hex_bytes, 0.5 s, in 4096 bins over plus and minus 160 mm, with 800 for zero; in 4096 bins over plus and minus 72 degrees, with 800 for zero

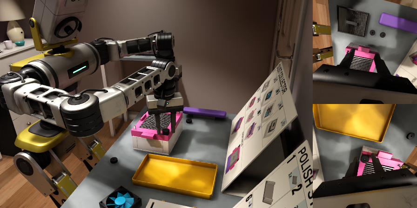R 6 452 759, 0 100 0, -99 0 -12, 37. L 19 411 949, 0 100 0, 93 0 -36, 58. Base. Camera 1351, -2 43 90, 100 6 0

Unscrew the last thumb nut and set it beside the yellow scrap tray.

7FD7F38008017FFBB7A9880080080080080080079C800800800
